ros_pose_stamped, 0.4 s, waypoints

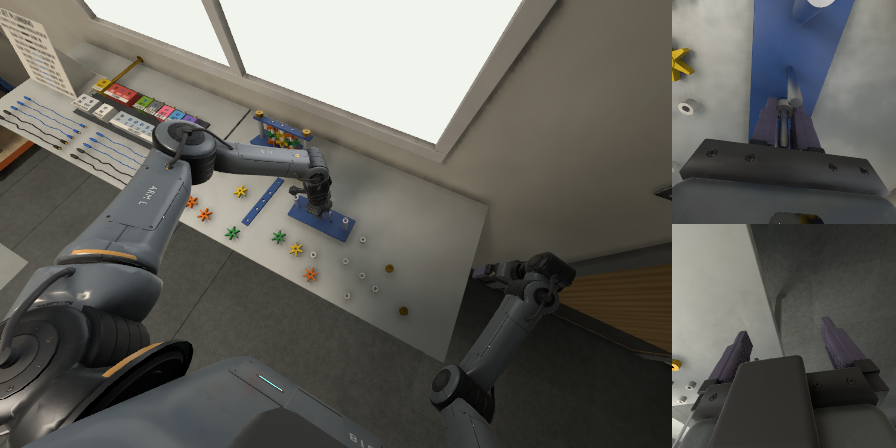R 525 -384 101, 0 0 -100, 0 -100 0, 94. L 494 242 57, 0 0 -100, 100 1 0, 21. Base. Head 28 69. Camera 209 26 848, 32 17 -93, 46 -89 0
right_pose: {position: {x: 0.5253, y: -0.3840, z: 0.1013}, orientation: {x: 1.000, y: 0.000, z: 0.000, w: 0.000}}
right_gripper: {position: 0.0940}
left_pose: {position: {x: 0.4945, y: 0.2421, z: 0.0569}, orientation: {x: -0.702, y: -0.712, z: 0.002, w: 0.001}}
left_gripper: {position: 0.0211}
base: {forward: 0.0000, left: 0.0000, turn_left: 0.000}
head: {pan: 0.482, tilt: 1.200}

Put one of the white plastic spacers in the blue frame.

right_pose: {position: {x: 0.5254, y: -0.3840, z: 0.1012}, orientation: {x: 1.000, y: 0.000, z: 0.000, w: 0.000}}
left_pose: {position: {x: 0.4955, y: 0.2424, z: 0.0384}, orientation: {x: -0.702, y: -0.712, z: 0.000, w: -0.001}}
left_gripper: {position: 0.0341}
